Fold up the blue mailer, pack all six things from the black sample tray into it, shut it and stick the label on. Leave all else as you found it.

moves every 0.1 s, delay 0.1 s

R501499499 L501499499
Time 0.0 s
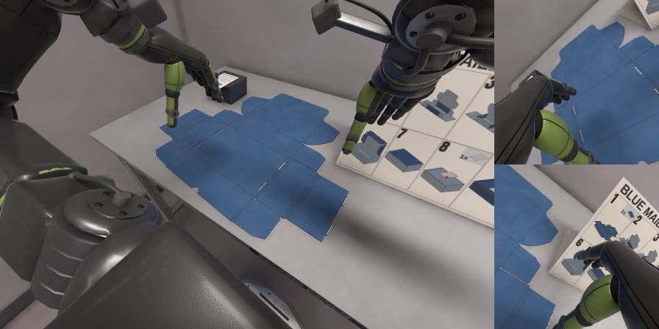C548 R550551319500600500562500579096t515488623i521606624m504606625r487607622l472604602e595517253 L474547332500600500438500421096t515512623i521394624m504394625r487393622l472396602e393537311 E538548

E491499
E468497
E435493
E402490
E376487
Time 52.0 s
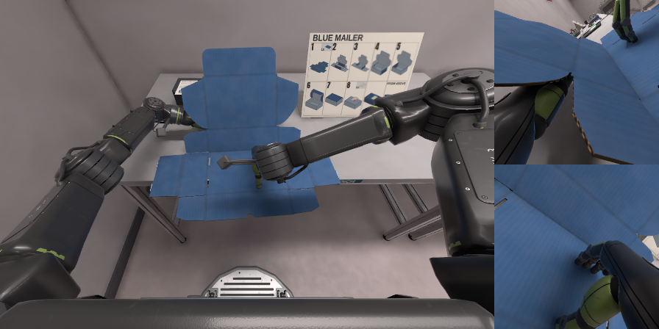C552 R507617336499600504497496600084t515497624i521594625m504598625r487595622l472596607e579541312 L468620382546589507412546487030t557397575i526357597m505347602r482355597l460377585e416578307 E500552

Rt502509501m499495502 L503484500
L503483500t503500498
Rm499494502 L502482500
Rt503510502 L502482499
Rm500493501 L502482498t504501498
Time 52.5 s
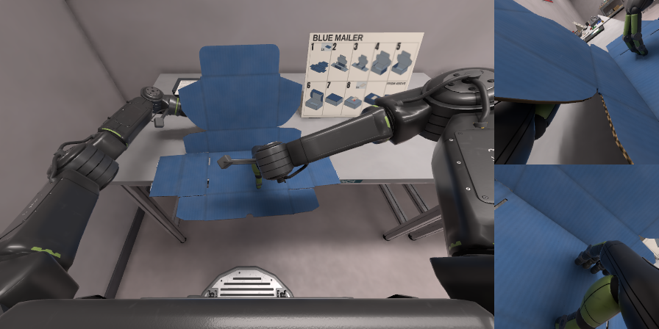C552 R507618336499600503497497600084t515497624i521594625m504597625r487595622l472596607e579541312 L469610383546588507413547486029t556396574i526357597m505347602r482355597l460377585e414575307 E500552

Rt503511502m500493501 L503483498
Rm500492501 L503484498t503501499
L502484498
Rt503512501m499491501 L501484497501501500500
L501483497
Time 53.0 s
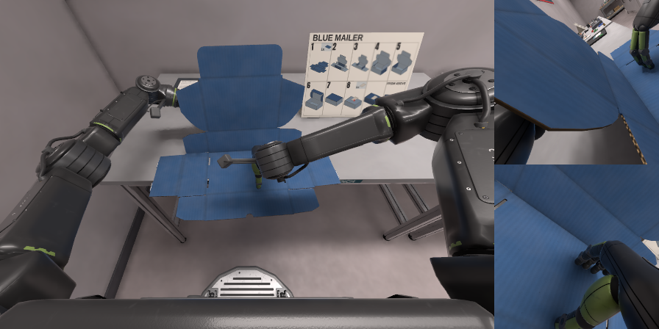C552 R507617336499600503497497600083t515497625i521594625m504597626r487595622l472596607e579541312 L470602382546588507413547487030t557396573i526357597m505347602r482355597l460377585e411572307 E500552

Rt503513501m499490501 L501483495500501500500e494491499
L500485493500501500500t502501500
Rm500489500 L499489491500501500500
R503512497t503514501 L501492489500502499500t501501500
Rm500488500 L501494490t499499500
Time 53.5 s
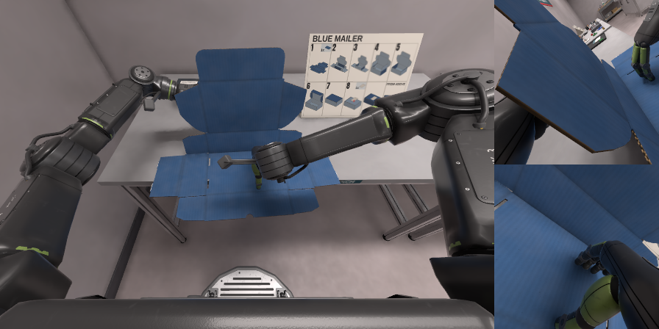C552 R507618336499600503497497600083t515497624i521594625m504597625r487595622l472596607e579541312 L470596380546589506412546488030t556396573i526357597m505347602r482355597l460377585e408570306 E500552

L501496492
Rt502515501 L501498495
Rm500489501 Lt502501500
Rt502516501 L501499499
Lt504502500
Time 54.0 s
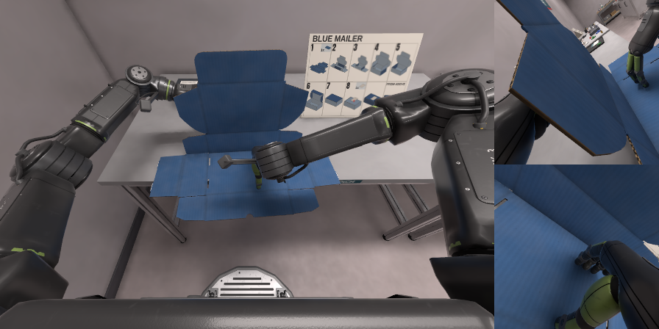C552 R507618336499600503497497600082t515497624i521594625m504595625r487595622l472596607e580541312 L470594376547588505413547489028t554395574i526357597m505347602r482355597l460377585e405571304 E500552

Rm500489501
Rt503517501 Lt502501500
Lt503501500
Lt504501500
Rt502517500m500489500
Rt502518500 L500499498t501501500
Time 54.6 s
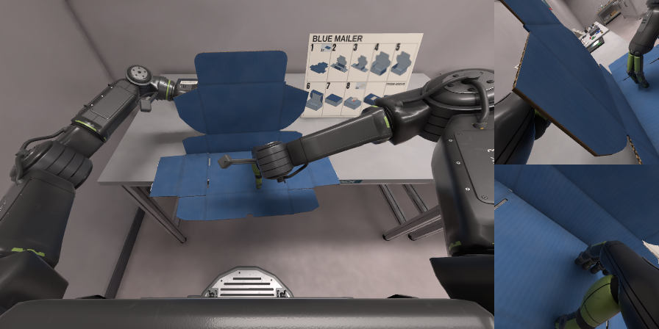C552 R507618336499600502497498600082t515498624i521594625m504595625r487595622l472596607e579541312 L470594376547588505413547489029t555396574i526357597m505347602r482355597l460377585e405571304 E500552

L499499495t501501500
Rt502518501m500490501 L499499492
L498498489
L498498487t504501500
Rm500491501 L498499487
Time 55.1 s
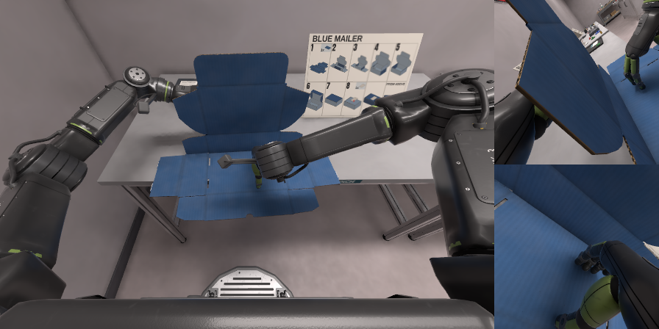C552 R507618336499600502497498600079t515500624i521594625m504593625r487595622l472596607e579541312 L469594373547588505412547489029t554396574i526357597m505347602r482355597l460377585e402571302 E500552

Rm500492501 L498499487
L499499486t501500499
L500500486t501501499
Rt502516501 L501500486e489499491
Rm501493501 L502501486500501500500t503501500
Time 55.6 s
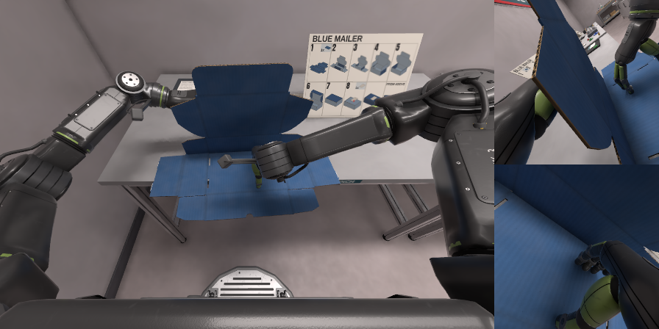C552 R507618336499600502497498600079t515500624i521594625m504593625r487595622l472596607e580541312 L469594366547588506412547489029t554396574i526357597m505347602r482355597l460377585e394573296 E500552

Rt502516502 L501501488t507503500
L501501490500501500500t500499500
Rm500493501 L502501494t502501500
Rt502515501m500494501 L502501497t501500500
R502511498t502514501 Lt498499500
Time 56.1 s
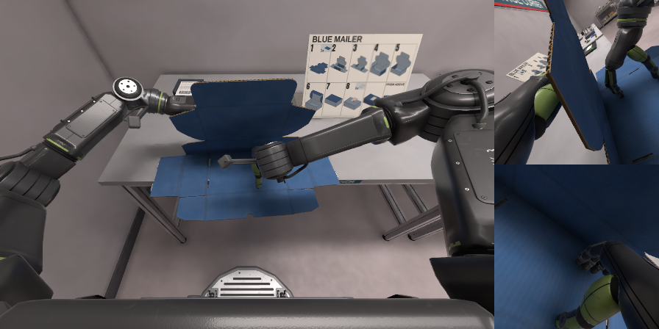C552 R507618336499600502498498600078t515501625i521594625m504593625r487595622l472596607e580542312 L469594361547588505412547490029t555396574i526357597m505347602r482355597l460377585e392573294 E500552

Lt499500500
Lt498499500
Rt502513500 Lt498499500
Rm501495500 Lt499500500
Rt502512500
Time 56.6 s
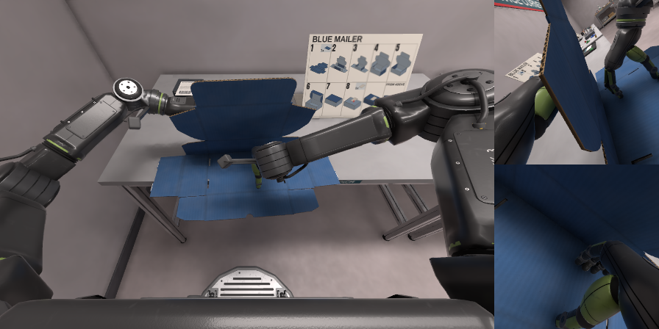C552 R507618336499600502498498600078t515501625i521594625m504593626r487595622l472596607e579541312 L469595360547588505412547490028t551395574i526357597m505347602r482355597l460377585e392574293 E500552

hold
Rm501495501 Lt501500500
Rt502512501m501496501 Lt503501500
L501499501t501500500
L500499503
Rt502511501 L500500506
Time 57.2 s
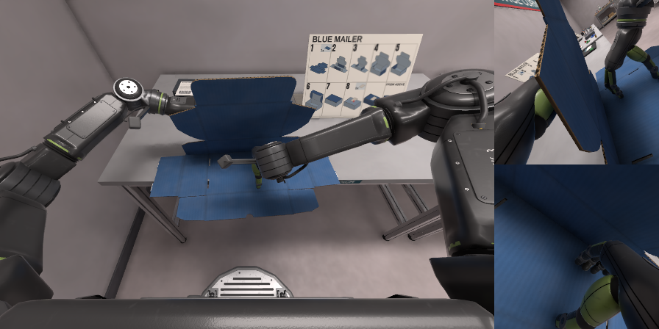C552 R507618336499600502498498600078t515500624i521594625m504593625r487595622l472596607e579542312 L469595361547588505412547490028t549394574i526357597m505347602r482355597l460377585e392574294 E500552

L499500510t501500501
Rt501511501m500497501 L499499512
L498499514t502501501
Rt501510501 L498499515
L498500515500499500500
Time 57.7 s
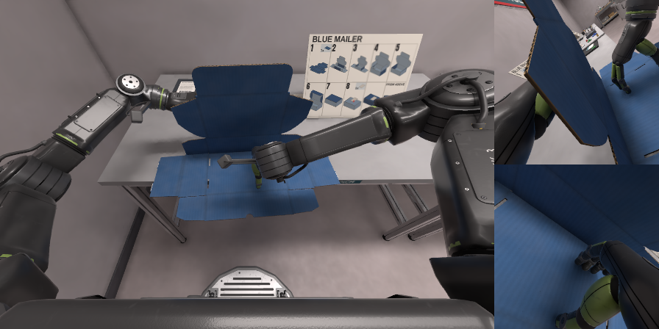C552 R507618336499600502498498600078t515500624i521594625m504593625r487595622l472596607e579541312 L468595368547588505412547490028t550394575i526357597m505347602r482355597l460377585e397573298 E500552

L499499516t502501500
L499498515t503502500
R503511498m501498501 L500498513501499501500
Rt502509501 L499498510t502501500
L499498507t503501500
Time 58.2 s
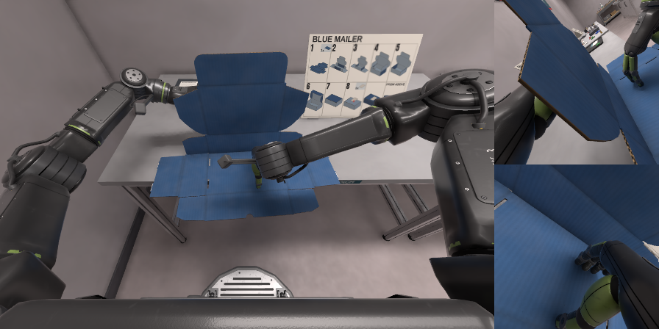C552 R507618336499600502498498600079t515500624i521594625m504593625r487595622l472596607e579541312 L467595375547588506412547489029t551396575i526357597m505347602r482355597l460377585e402572302 E500552

Rm500499501 Lt504501500
Lt502500500
Lt503501500
Lt501500500
Rm500500501 Lt500499499
Rt501508501
Rt515510500 Lt499499499
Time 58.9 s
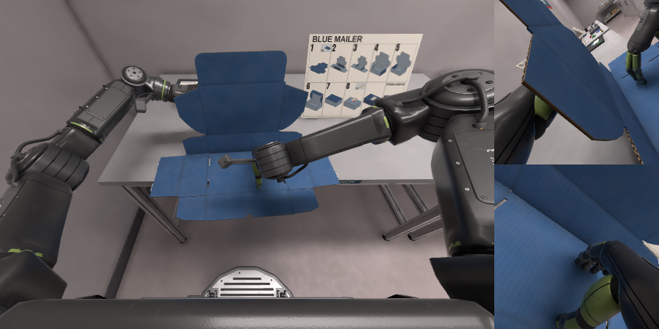C552 R507618336499600502498498600079t515500624i521594625m504593625r487595622l472596607e579541312 L467594376546588506412547489029t553396574i526357597m505347602r482355597l460377585e403571303 E500552

Rt520515499
hold
Rt519514499
Rt518512498 Lt500501500
Rt517511498 Lt500501500
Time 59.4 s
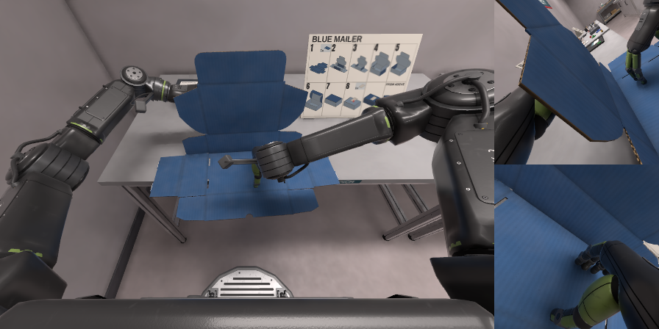C552 R507618336499600502497498600075t525504624i521594625m505594625r487595622l472596607e580541312 L467594376546588506412547489028t551395574i526357597m505347602r482355597l460377585e403571303 E500552

Rt516511498 Lt500500501
Rt515509498 Lt503500500
Rt515509497 Lt503501500
Rt515508497 Lt501500500
Rt514508496
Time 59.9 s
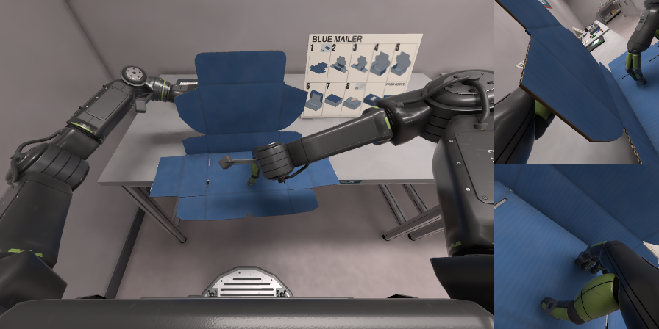C552 R507619336499600503497497600067t545511622i521594625m505593625r487595622l472596607e580542312 L467594376546588506412547489028t551395574i526357597m505347602r482355597l460377585e403571303 E500552

Rt513508495
R502509497t513509494
Rt512507494
Rt512505493 Lt501501500
Rt511503493 Lt502501500
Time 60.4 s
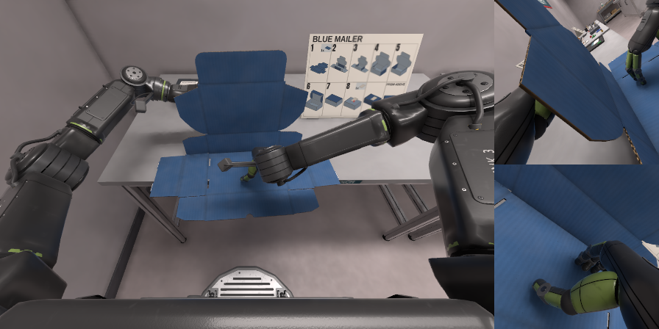C552 R507619336499600505498495600054t568524612i521594625m504592624r487595622l472596607e579542312 L467594376546588506412547489028t551395574i526357597m505347602r482355597l460377585e403571303 E500552

Rt511503493 Lt501501500
Rt511503492 Lt500500499
Rt511503492
R502507497t510503491 Lt499499500
Rt510503491
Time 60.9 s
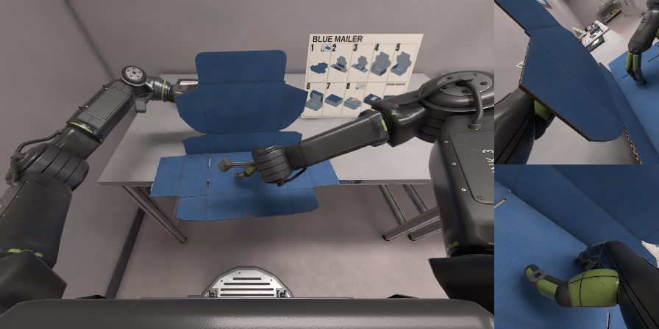C552 R507619336499600505498495600050t584528601i521594625m504592624r487595622l472596607e579542312 L467594376546588506412547489028t550395574i526357597m505347602r482355597l460377585e403571303 E500552

Rt509504491
R502506497t509505489
Rt510507486 Lt502501500
Rt511508483
Rt509508483 Lt503501500
